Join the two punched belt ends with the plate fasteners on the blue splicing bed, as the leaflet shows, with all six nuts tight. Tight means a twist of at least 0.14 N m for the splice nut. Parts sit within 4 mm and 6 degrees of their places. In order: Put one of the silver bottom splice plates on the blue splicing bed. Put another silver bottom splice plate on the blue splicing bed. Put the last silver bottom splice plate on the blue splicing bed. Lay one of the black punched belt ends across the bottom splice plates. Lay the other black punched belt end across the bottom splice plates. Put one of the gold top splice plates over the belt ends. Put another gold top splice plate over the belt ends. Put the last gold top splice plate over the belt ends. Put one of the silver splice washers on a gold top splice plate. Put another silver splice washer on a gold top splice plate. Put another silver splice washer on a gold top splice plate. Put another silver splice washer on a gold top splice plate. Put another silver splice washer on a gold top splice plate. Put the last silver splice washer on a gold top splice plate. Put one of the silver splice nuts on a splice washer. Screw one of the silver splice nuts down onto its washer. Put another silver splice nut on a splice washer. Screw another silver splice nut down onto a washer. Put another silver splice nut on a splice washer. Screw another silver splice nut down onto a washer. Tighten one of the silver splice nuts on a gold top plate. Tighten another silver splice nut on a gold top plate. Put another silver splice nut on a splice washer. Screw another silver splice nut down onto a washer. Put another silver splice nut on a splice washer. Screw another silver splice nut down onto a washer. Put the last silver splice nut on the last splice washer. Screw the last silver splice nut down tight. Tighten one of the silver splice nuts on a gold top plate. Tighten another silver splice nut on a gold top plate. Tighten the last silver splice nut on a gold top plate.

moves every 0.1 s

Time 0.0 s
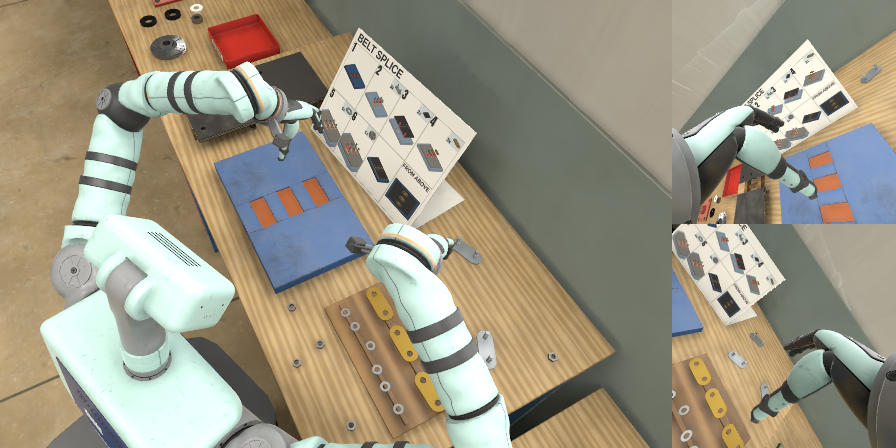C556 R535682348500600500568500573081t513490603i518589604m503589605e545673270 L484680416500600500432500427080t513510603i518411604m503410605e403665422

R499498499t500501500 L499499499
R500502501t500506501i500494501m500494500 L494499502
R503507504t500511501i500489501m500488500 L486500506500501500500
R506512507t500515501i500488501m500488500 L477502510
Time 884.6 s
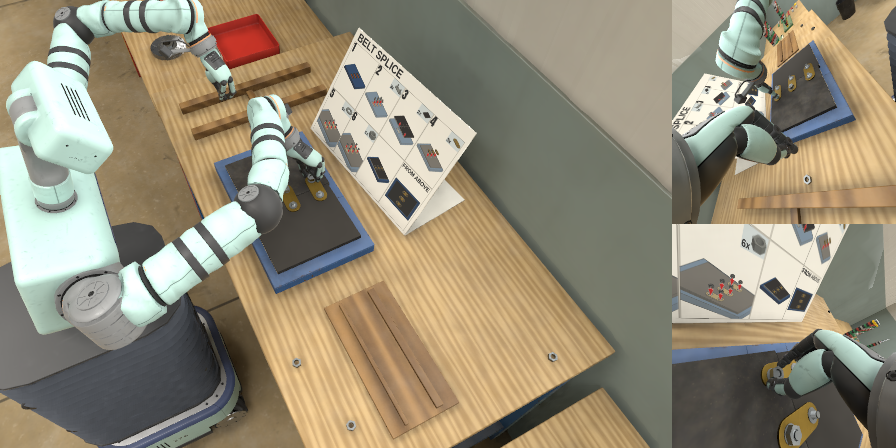C556 R486744447501600500590499455010t513523605i513555606m506537553e464690383 L431721491499600500422499563000t511459602i517465603m503461604e344689516

Rt500495500
Rm499500505
R499498498500494500500m499501504
R499498499500483500500
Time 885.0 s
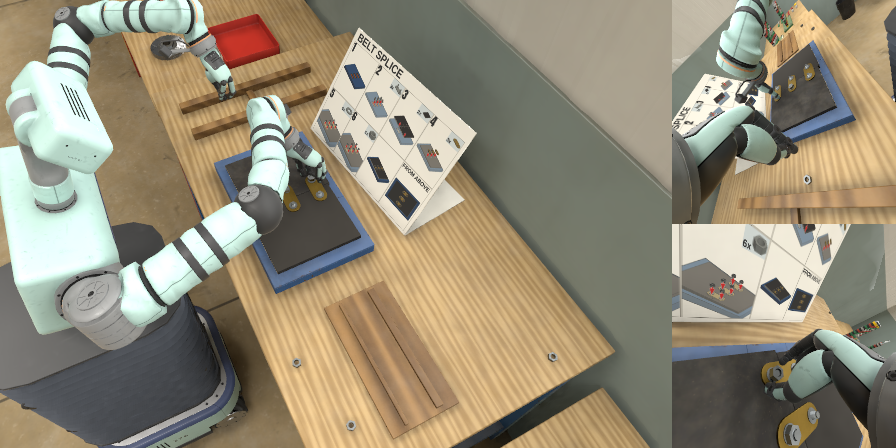C556 R486744447501600499591499459019t513517604i513561605m505536560e465690382 L431721491499600500422499563000t511459602i517465603m503461604e344689516

R500499498500471500500
R500499498500459501500m500500501
R499498498500451501500
R499498498501449500500
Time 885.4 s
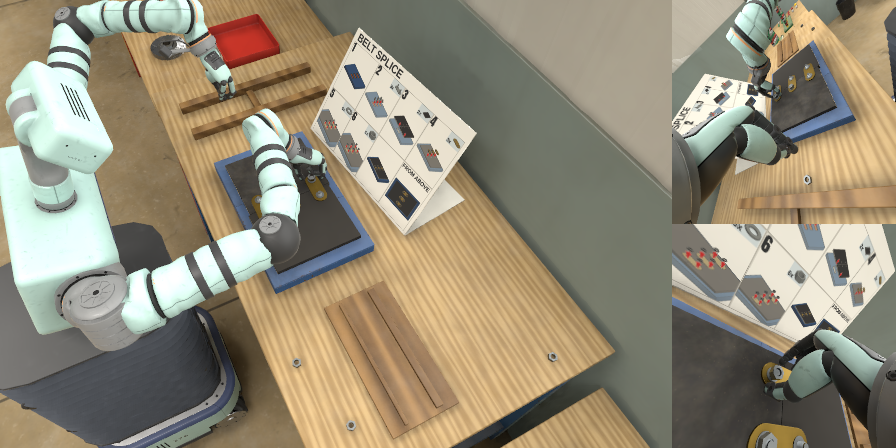C556 R486744447500600499600500506020t513517605i513562605m505536562e474697368 L431721491499600500422499563000t511459602i517465603m503461604e344689516

R500498499501449500500
R500498499500448500500
R499499499500448501500
R499499499501449501500
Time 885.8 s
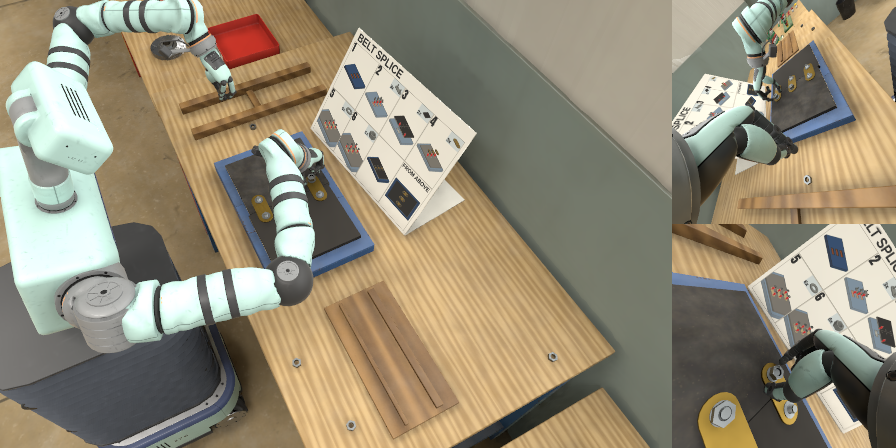C556 R485744447501600498558501581020t513517605i513562605m505536562e479706354 L431721491499600500422499563000t511459602i517465603m503461604e344689516

R500499498501449501500
R500499498500448501500
R500499499500448501500
R499499500501449501500
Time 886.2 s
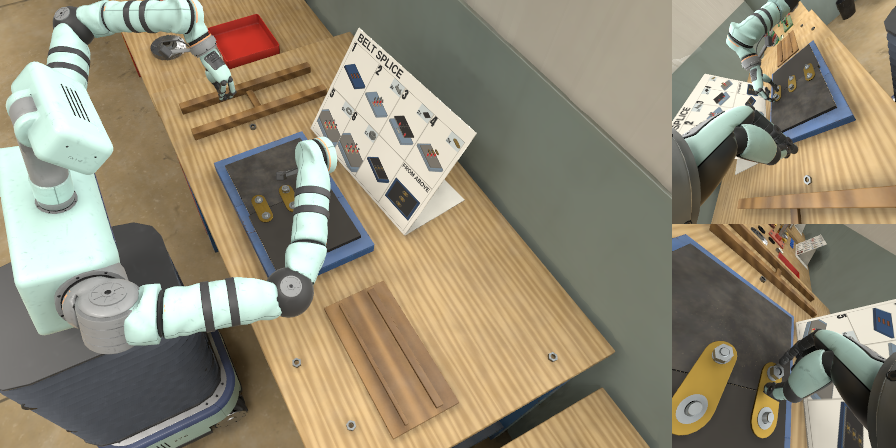C556 R486744446501600499493502600020t513517605i513562605m505536562e478713354 L431721491499600500422499563000t511459602i517465603m503461604e344689516

R499499499501449501500
R499498499500448500500
R499498499500453500500
R498498499500463500500
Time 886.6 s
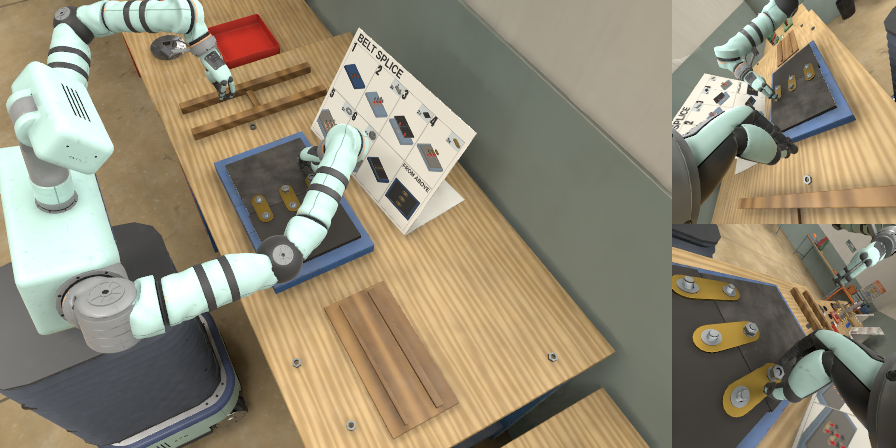C556 R486744446500600500425500566019t513517605i513562605m505536562e471710372 L431721491499600500422499563000t511459602i517465603m503461604e344689516

R498498499499475499500
R498498498499488498500
R498498497
R499498496499500499500
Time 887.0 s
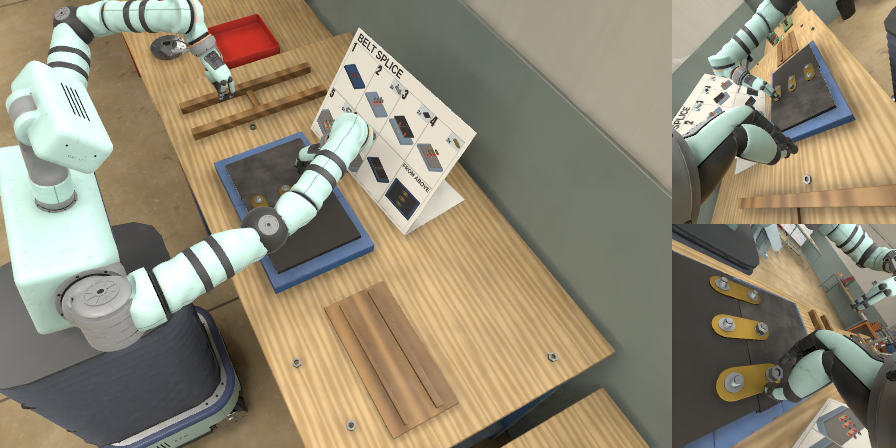C556 R486744447500600501408500540019t513517605i513562605m505536562e466706382 L431721491499600500422499563000t511459602i517465603m503461604e344689516

hold
hold
R498499498
hold
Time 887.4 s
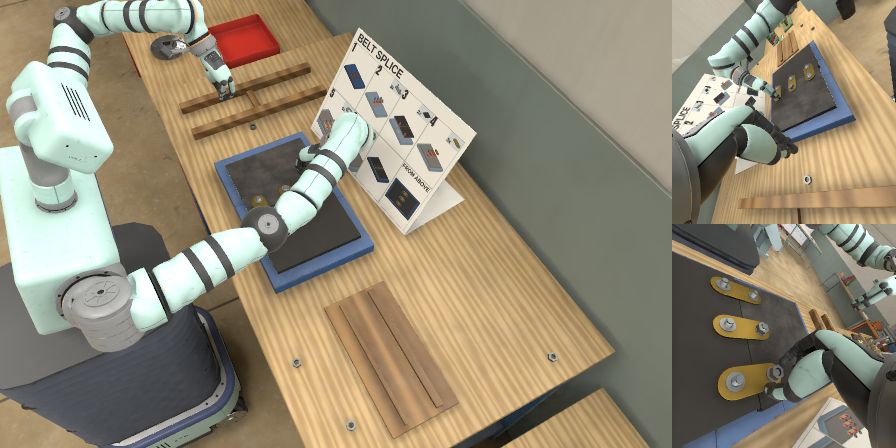C556 R486744447500600500408500540019t513517605i513562605m505536562e465705382 L431721491499600500422499563000t511459602i517465603m503461604e344689516

hold
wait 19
Rt500505500i500496500
hold
Rt500505500i500496500
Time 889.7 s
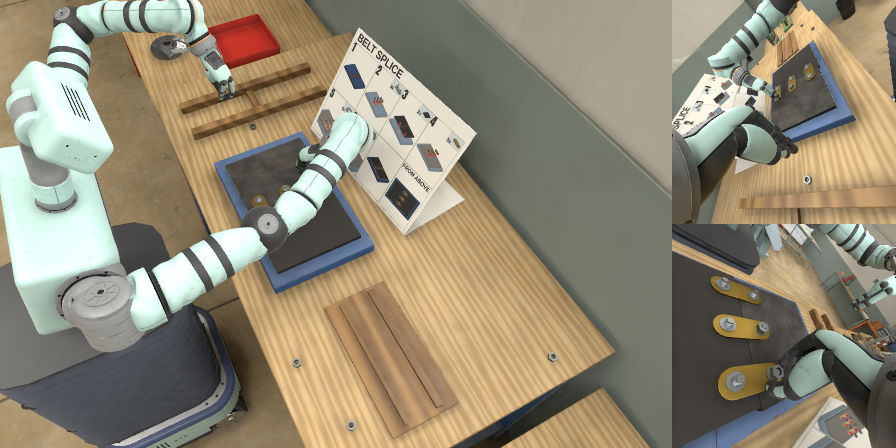C556 R486744447501600500408501540014t513521605i513559605m505536562e465705382 L431721491499600500422499563000t511459602i517465603m503461604e344689516

Rt500505500i500496500
Rt500504500i500496500
Rt500504500i500496500
Rt500504500i500496500
Rt500504500i500496500
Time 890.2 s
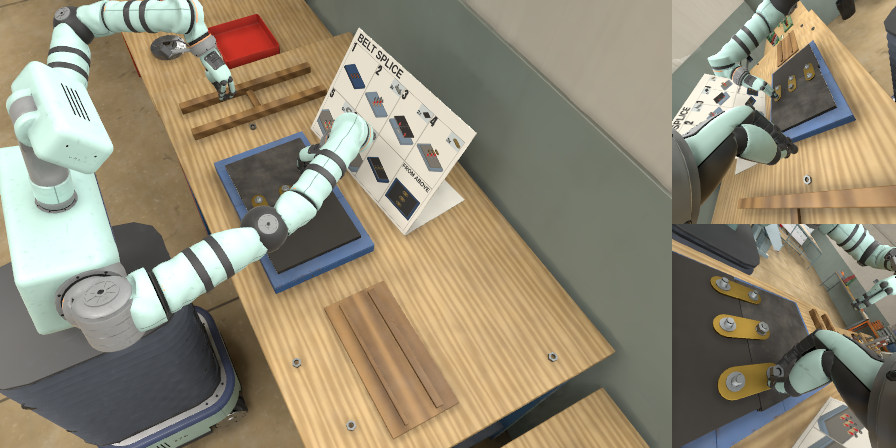C556 R486744447501600500408501540006t513527605i513554606m505536562e465705382 L431721491499600500422499563000t511459602i517465603m503461604e344689516

Rt500505500i499500500
Rt500503499i500497499
Rt500507498i501492498m500500498
Rt501510496i502488496m500500497
R498498498500504500500
R498498497500515500500t501511497i502489497m500500497
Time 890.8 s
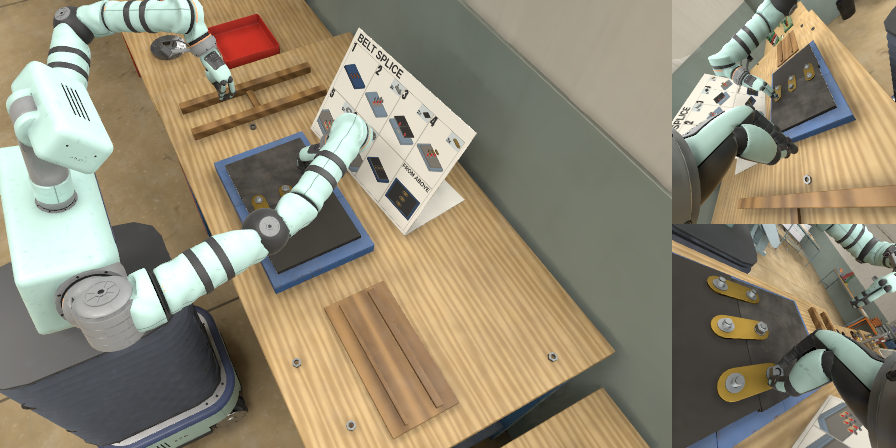C556 R486744447501600499411501545005t513527604i513552605m505536559e466706381 L431721491499600500422499563000t511459602i517465603m503461604e344689516

R499498497501529500500
R499498496501541500500m500500497e521523454
R499498496501549500500
R499498498501551500500
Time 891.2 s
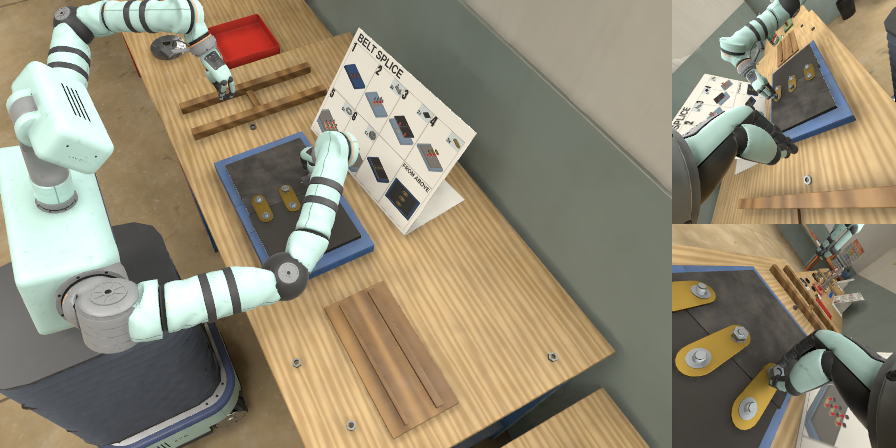C556 R486744446501600499456502590004t511528604i513553606m505537556e475714362 L431721491499600500422499563000t511459602i517465603m503461604e344689516

R499498498501552500500m500500498
R500498498502552500500
R499498499502551500500
R499498499501551501500t503511496m500501498
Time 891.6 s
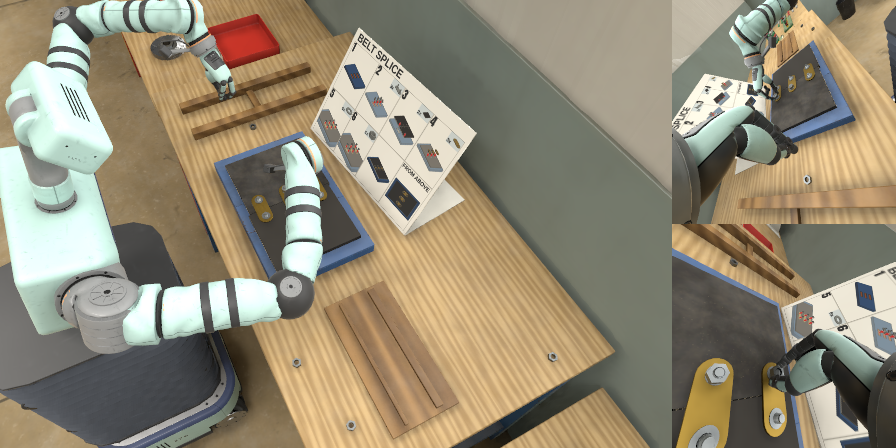C556 R486744446500600499532501595004t511528605i514553606m505537555e479711351 L431721491499600500422499563000t511459602i517465603m503461604e344689516

R499498499501552500500e499486513
R499498499501552499500
R499498499500552499500
R499498499500552500500
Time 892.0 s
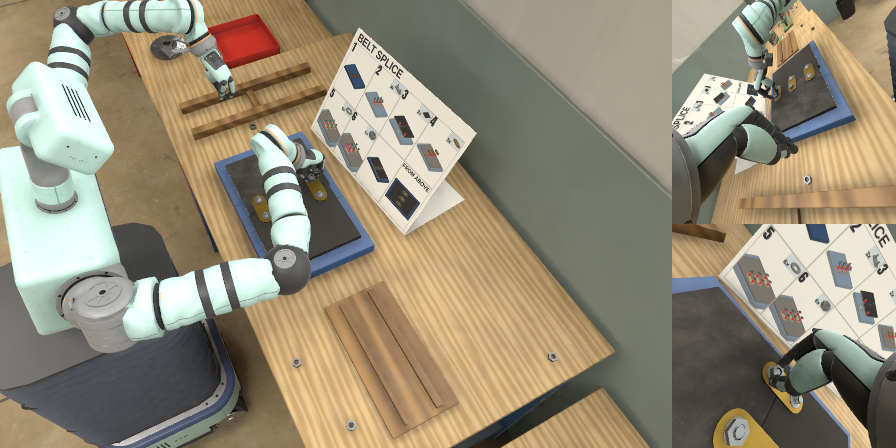C556 R486744446499600500590501544004t512528604i514553606m505538553e477703359 L431721491499600500422499563000t511459602i517465603m503461604e344689516

R500498499500552499500
R500498499499552499500
R499497499499548499500
R500497499500539499500
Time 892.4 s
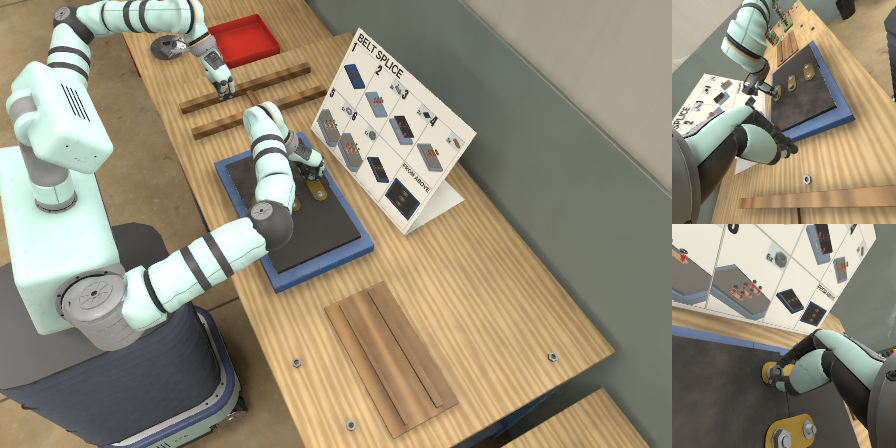C556 R485744447500600500598500479005t512528604i514553606m505538553e469693376 L431721491499600500422499563000t511459602i517465603m503461604e344689516

R500497499500527499500
R499497498500513499500t504511497
hold
hold
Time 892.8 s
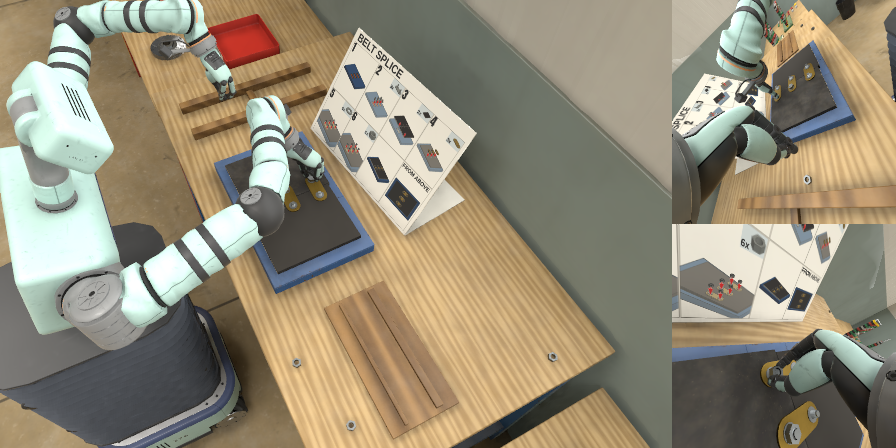C556 R486744447501600500590500456005t514527604i514552605m505538553e465690382 L431721491499600500422499563000t511459602i517465603m503461604e344689516

hold
R500498499t501508498i500493498
Rt500502500i500498500
R500499498500501500500t500499500i500501500
Rt500499500i500501500
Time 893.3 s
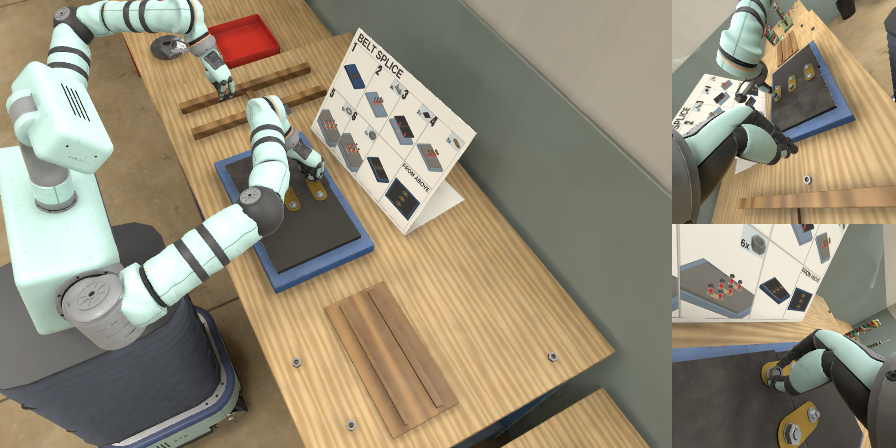C556 R486744447501600500590499455007t513526605i513553606m505538553e465691382 L431721491499600500422499563000t511459602i517465603m503461604e344689516

Rt500498500i500502500
Rt500498500i500503500
Rt500493500i500507500m500500502
Rt500493500m500499504
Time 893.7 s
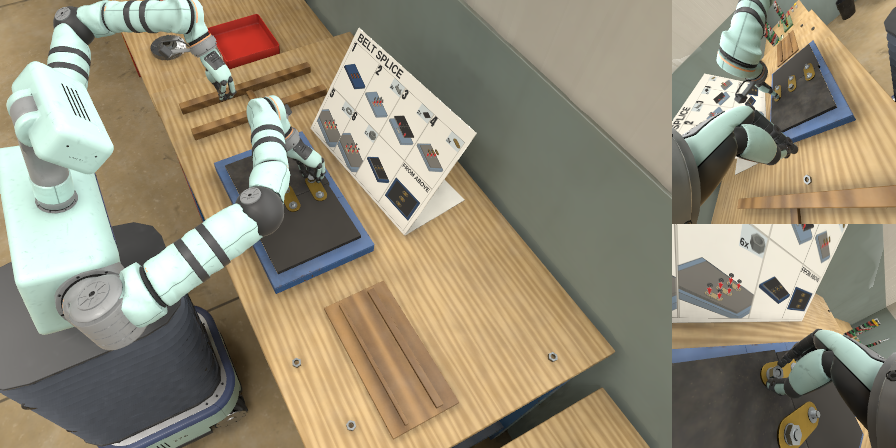C556 R486744447501600500589499455012t513523605i513557606m505537553e465691382 L431721491499600500422499563000t511459602i517465603m503461604e344689516

Rm500499506
Rm500499506
R499498499m500500505
hold
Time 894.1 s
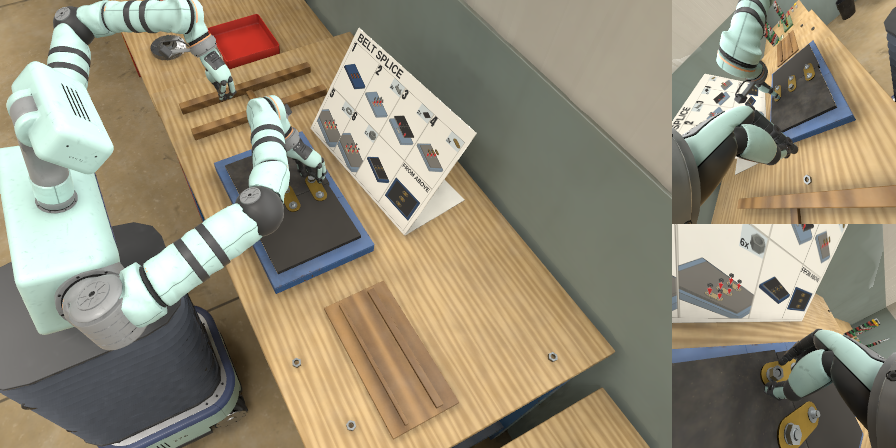C556 R486744447501600500589499455019t513518605i513561606m505536561e465691382 L431721491499600500422499563000t511459602i517465603m503461604e344689516

hold
Rm500500501
R499498498500496500500
R499498498500485500500
R500499498500473500500
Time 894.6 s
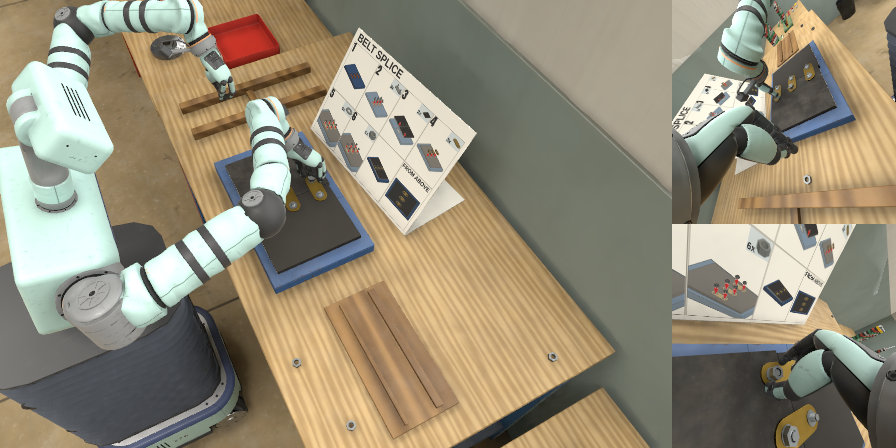C556 R486744447501600500594499465019t513518605i513561606m505536562e466691380 L431721491499600500422499563000t511459602i517465603m503461604e344689516

R500499498500461501500
R499499498500453501500
R499499498500449500500
R500499499500448500500
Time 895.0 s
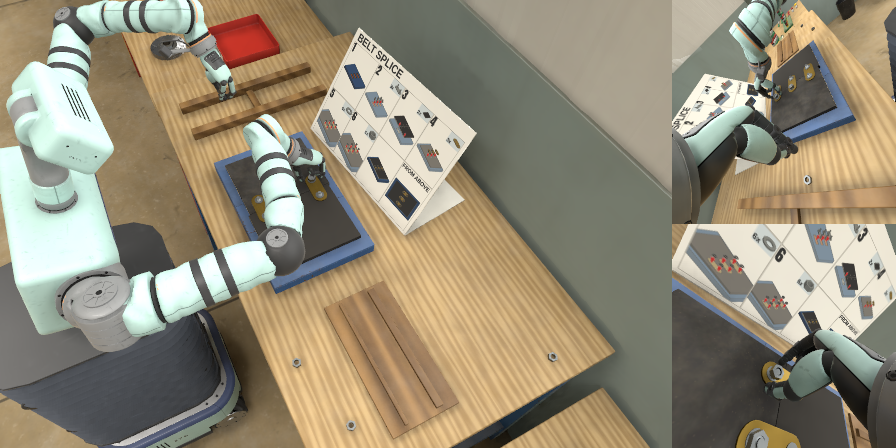C556 R485744446500600499598500522019t513518605i513561606m505536562e475701365 L431721491499600500422499563000t511459602i517465603m503461604e344689516

R500498499501449500500
R499498498501449501500
R499499498500448501500
R500499499500448501500
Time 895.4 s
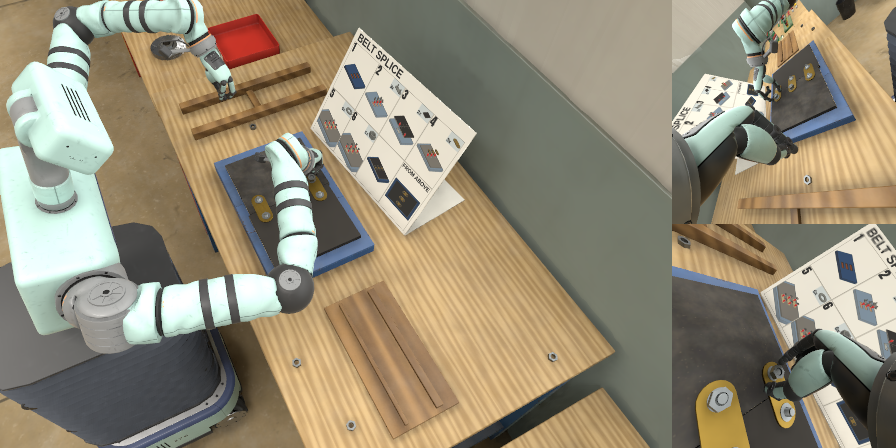C556 R485744446501600499544501590019t513518605i513561606m505536562e479710352 L431721491499600500422499563000t511459602i517465603m503461604e344689516

R500498499501449501500
R500498499501449501500
R500499500500449501500
R499498500500449501500
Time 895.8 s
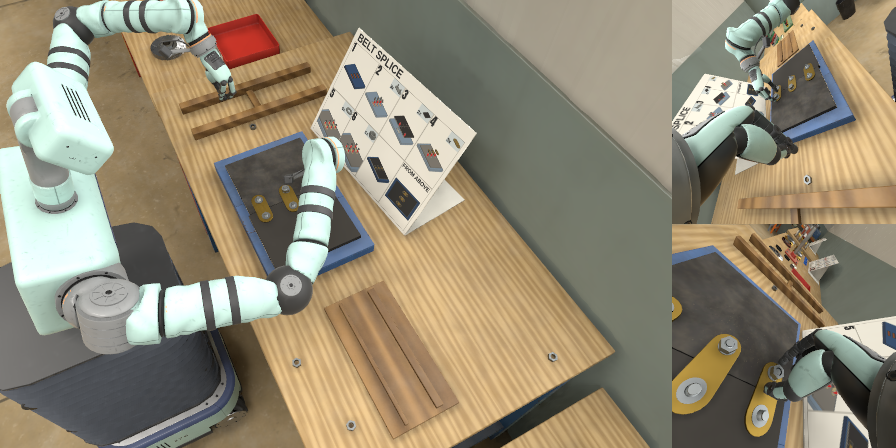C556 R486744446501600499468501595019t513518605i513561606m505536562e477714356 L431721491499600500422499563000t511459602i517465603m503461604e344689516

R499498500501448500500
R499498499500451500500
R498498498500460500500
R498498498500472499500
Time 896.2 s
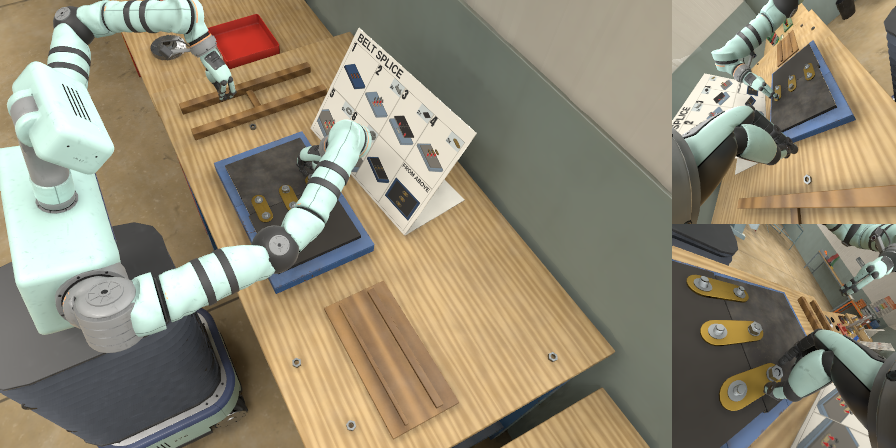C556 R486744447500600500417499556019t513518605i513561606m505536562e469709376 L431721491499600500422499563000t511459602i517465603m503461604e344689516

R499499497499486499500
hold
R498498497
hold
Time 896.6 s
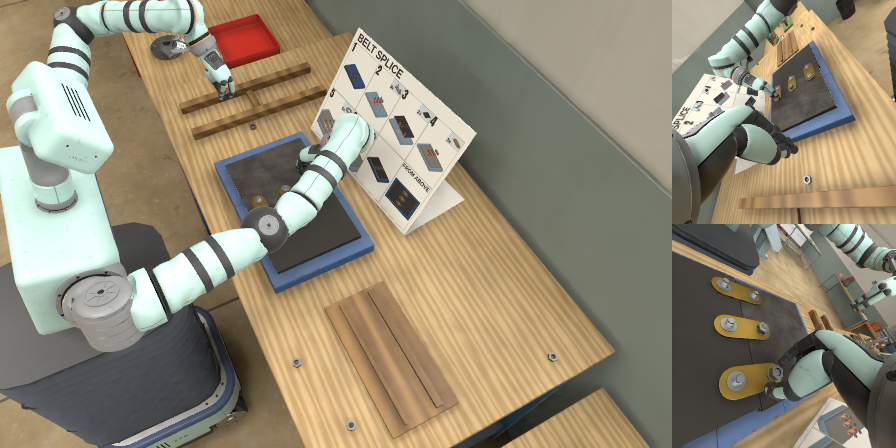C556 R486744447500600500408500540019t513518605i513561606m505536562e466706382 L431721491499600500422499563000t511459602i517465603m503461604e344689516

hold
hold
hold
hold
R497498496
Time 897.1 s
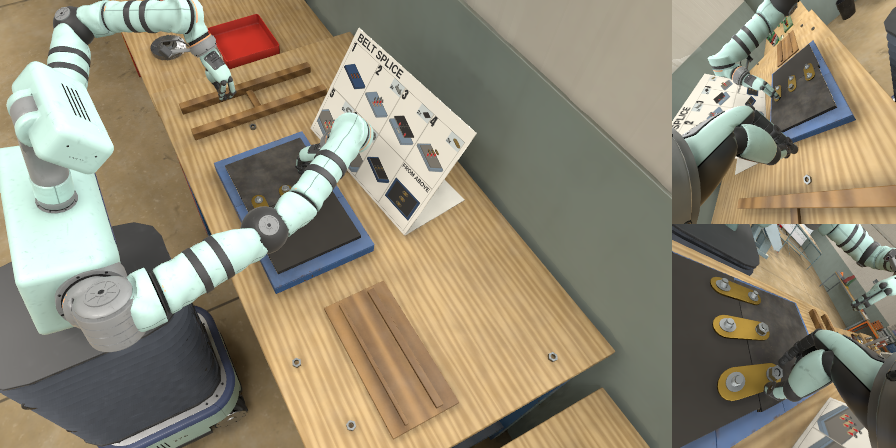C556 R486744447500600500408500540019t513518605i513561606m505536562e466706382 L431721491499600500422499563000t511459602i517465603m503461604e344689516

hold
hold
hold
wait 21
Rt500505500i500495500
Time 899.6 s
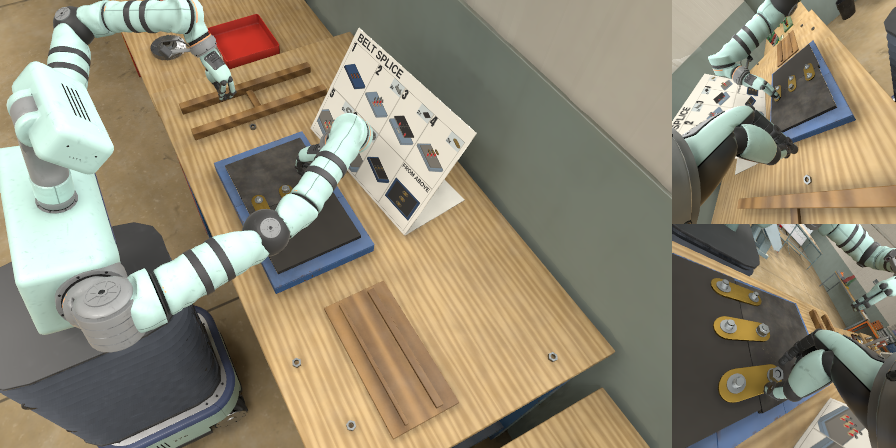C556 R486744446500600500408500540019t513518605i513561606m505536562e466706381 L431721491499600500422499563000t511459602i517465603m503461604e344689516

Rt500507500i500494500
Ri500494500
Rt500506500i500493500
Rt500506500i500493500
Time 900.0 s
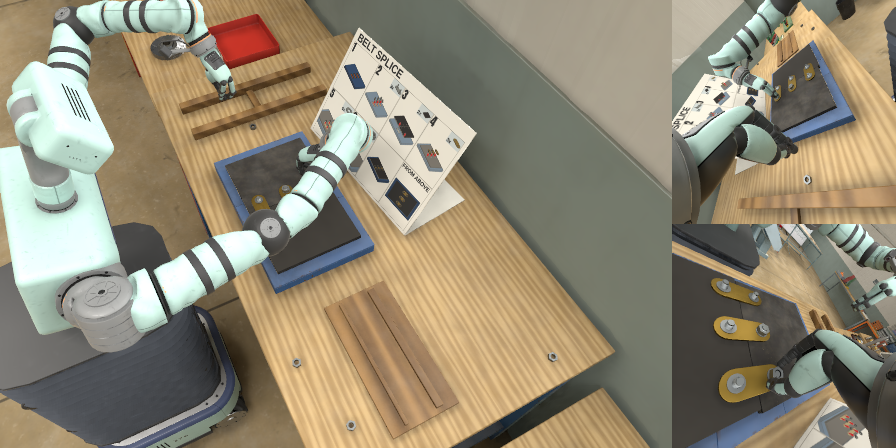C556 R486744446500600500408500540009t513524605i513554606m505536562e466706381 L431721491499600500422499563000t511459602i517465603m503461604e344689516

Rt500506500i500493500
Rt500503499i500496499
Rt500507497i501493497m500500499
Rt501511496i502489496m500500497
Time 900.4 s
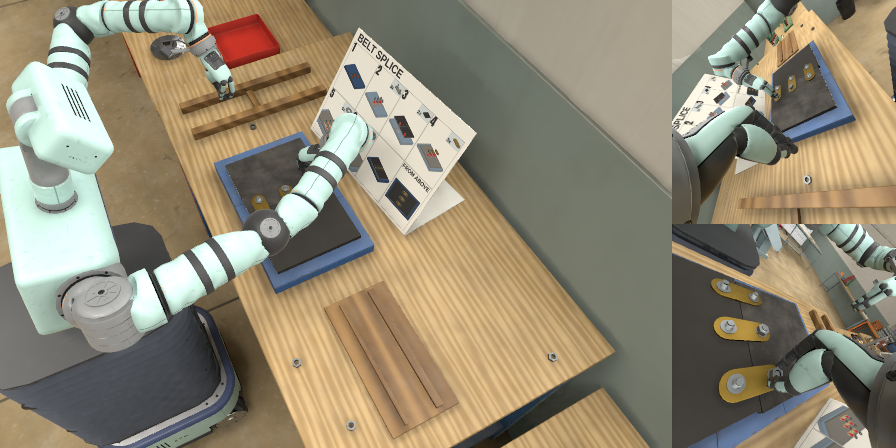C556 R486744446500600500408500540006t513526605i513552606m505536562e466706381 L431721491499600500422499563000t511459602i517465603m503461604e344689516

Rt501512496i502488496
R499499498500503500500m500500497
R499499498500513500500m500500497
R498498497500525500500i502488496
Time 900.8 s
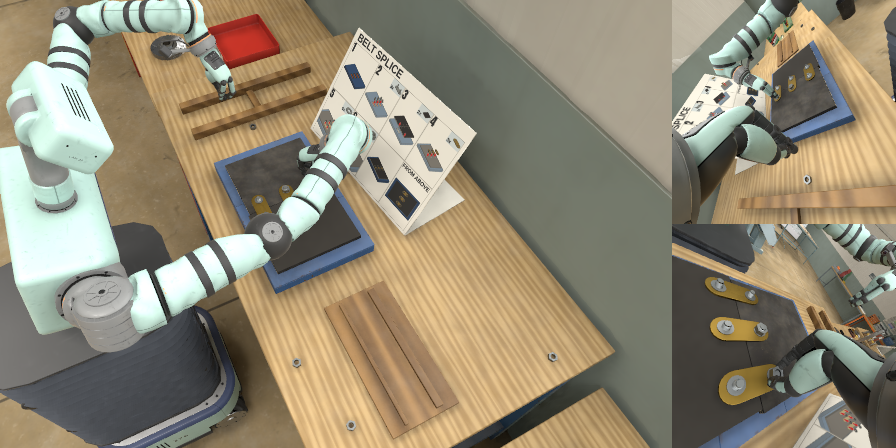C556 R486744446500600499412501548005t513526604i513551606m505537558e469708377 L431721491499600500422499563000t511459602i517465603m503461604e344689516

R499499497501538500500
R499499498501548500500m500500497
R499498498501551500500
R499499498501551500500
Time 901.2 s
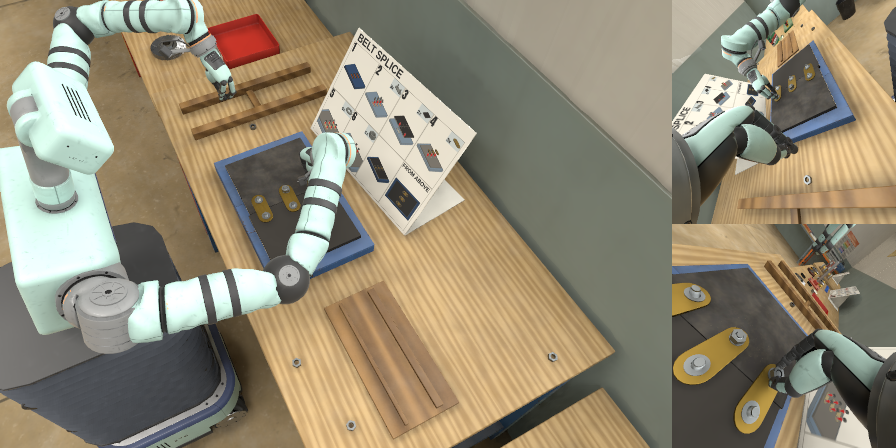C556 R486744446501600499461501592005t511527604i513551606m505537555e477714358 L431721491499600500422499563000t511459602i517465603m503461604e344689516

R499499498501552500500t503511497m500500498
R499499498501552500500
R499499498501552500500
R499498498501551500500m500501499
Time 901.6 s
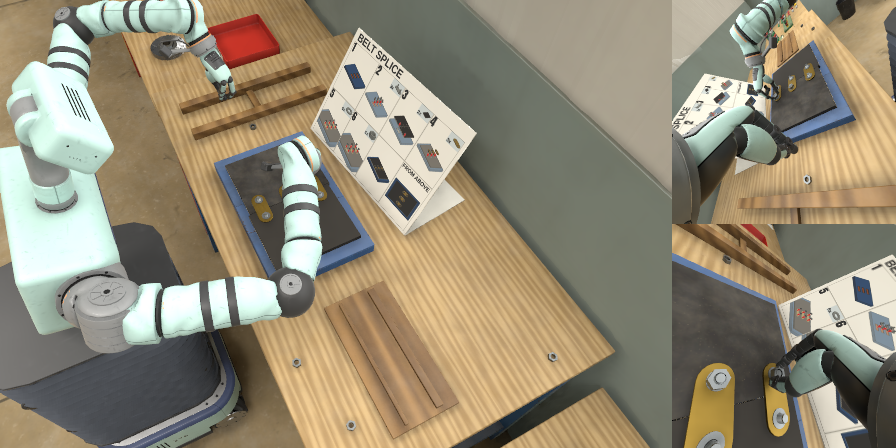C556 R485744446500600499538501593004t512528604i513552606m505537553e479708351 L431721491499600500422499563000t511459602i517465603m503461604e344689516

R499498498501551499500
R499498498501552499500
R499498498500552499500
R499498498500552499500
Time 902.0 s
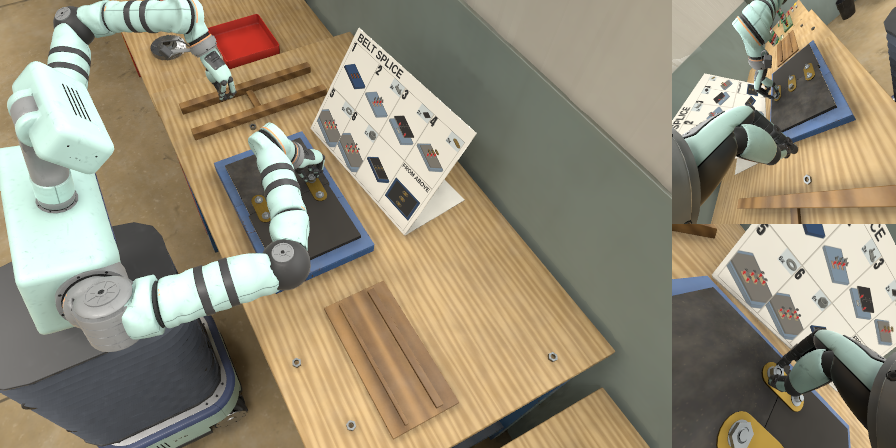C556 R485744446500600500592500539005t513528604i513553606m505538553e476699362 L431721491499600500422499563000t511459602i517465603m503461604e344689516

R498498498500552499500
R498498498499550499500
R499498498499541499500
R499498498500530499500
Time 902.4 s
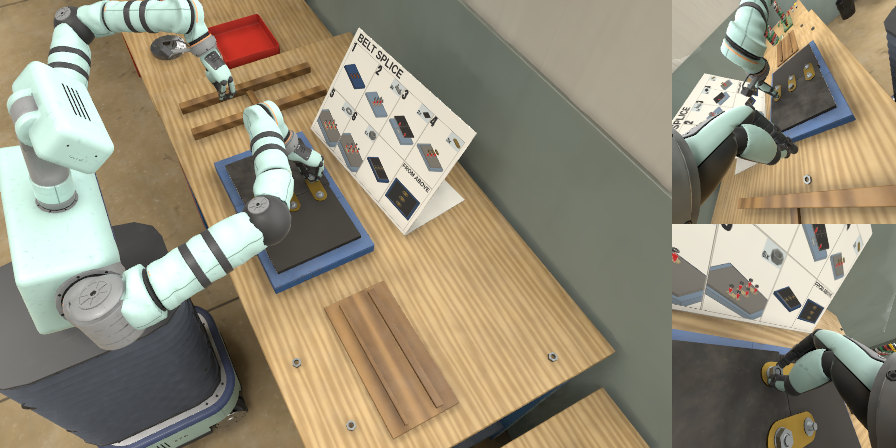C556 R485744447500600500595500469005t514528604i513552606m505538553e467690379 L431721491499600500422499563000t511459602i517465603m503461604e344689516

R498498498500516500500
hold
hold
hold
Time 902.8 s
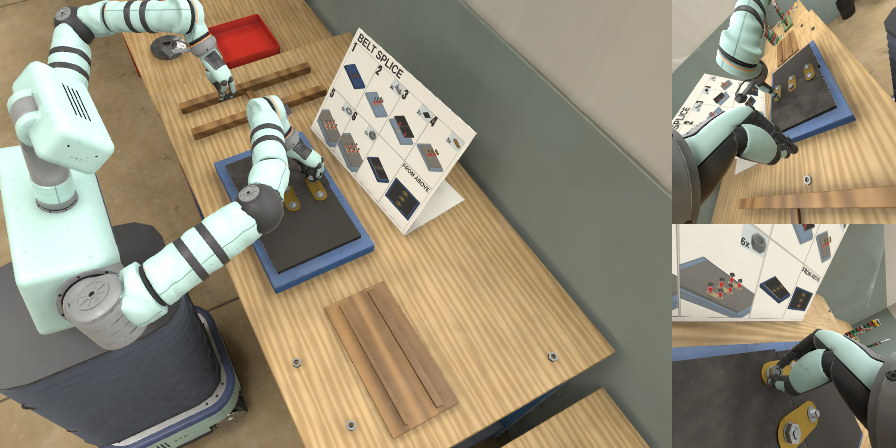C556 R485744447500600500590500456005t514528604i513552606m505538553e464689382 L431721491499600500422499563000t511459602i517465603m503461604e344689516

R498498498
Rt499509497
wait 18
Rt498507498i501490497
Rt499502499i500496499
R498499498t500499500i500501500
Rt500499500i500501500
Rt500498500i500502500
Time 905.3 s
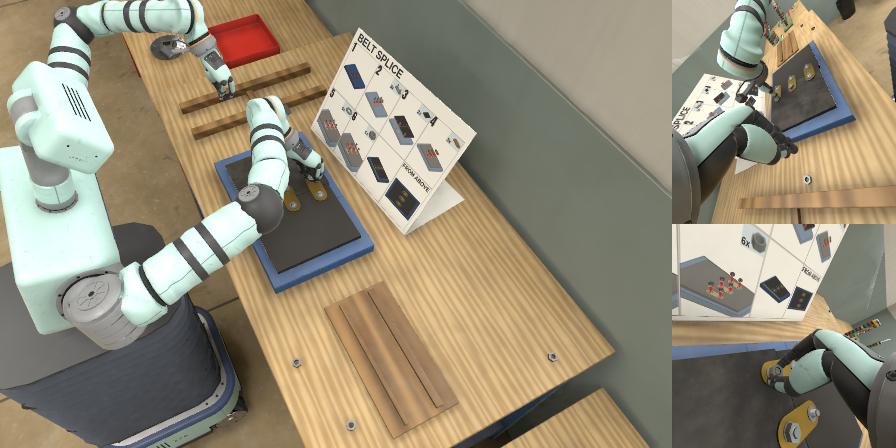C556 R485744446500600500590500456007t514526604i513554606m505538553e464689382 L431721491499600500422499563000t511459602i517465603m503461604e344689516

Rt500497500i500502500
Rt500494500i500505499m500500501
Rt500493500i500507499m500499505
Rt499494500i500505499m500500505
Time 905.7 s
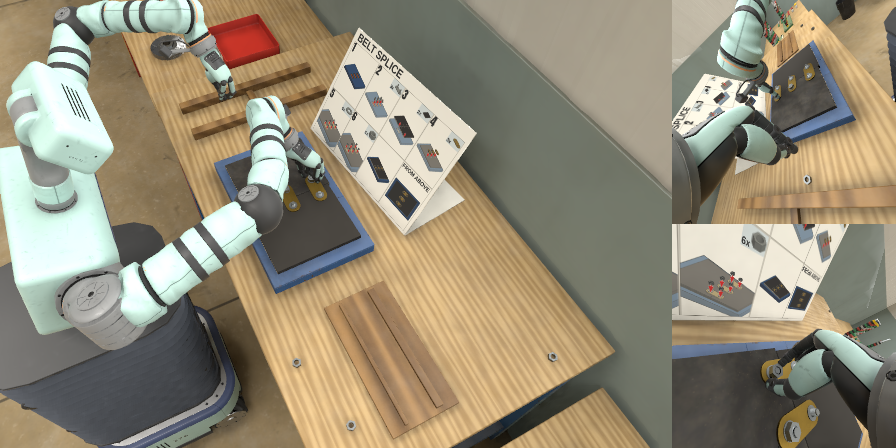C556 R485744446500600500590500456014t514521604i513559605m505537554e464689382 L431721491499600500422499563000t511459602i517465603m503461604e344689516

Rm500500505
R500498499500498500500m500500505
R500498499500488500500
R499499498500476500500
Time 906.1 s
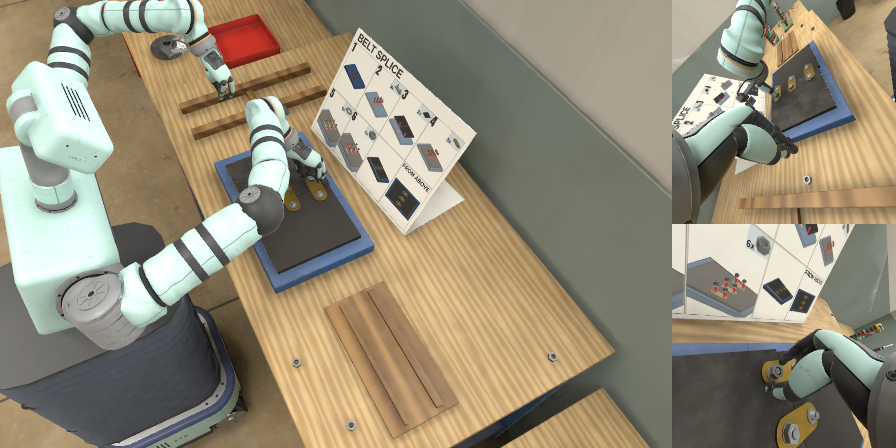C556 R485744447500600500593500463019t513518604i513561605m505537561e466690381 L431721491499600500422499563000t511459602i517465603m503461604e344689516

R499499498500463500500m500500502
R499499498500454500500
R500499498500450500500
R500498498501448501500
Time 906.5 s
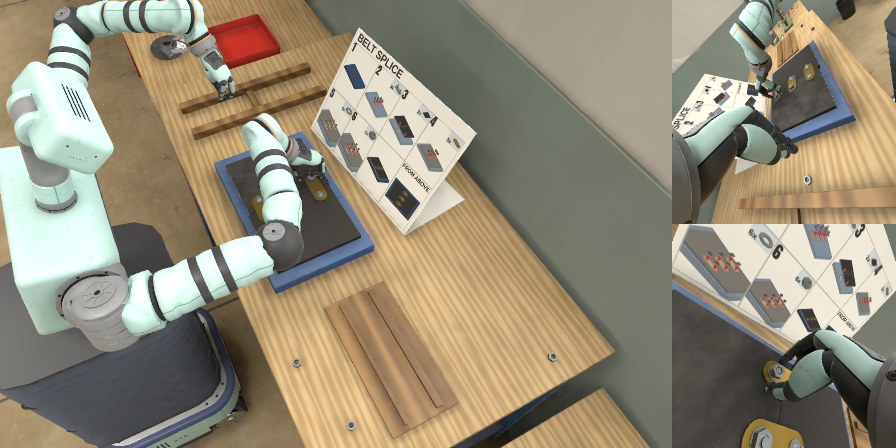C556 R485744446500600499596500527019t513518604i513561605m505537563e475698366 L431721491499600500422499563000t511459602i517465603m503461604e344689516

R500498498501448501500
R500499498500449500500
R499499499500448500500
R499499499501448501500
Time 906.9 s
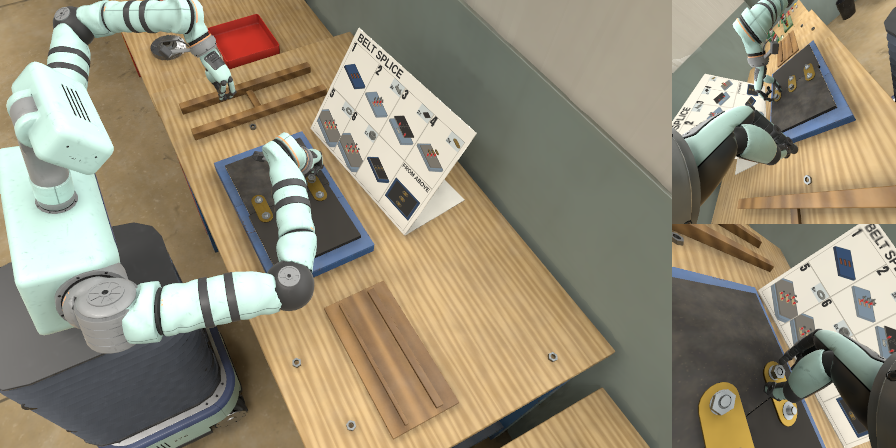C556 R485744446501600498548501588019t513518604i513561605m505537563e479707352 L431721491499600500422499563000t511459602i517465603m503461604e344689516

R500499499501449501500
R501499499501449501500
R500498499500449501500
R499498499500449501500
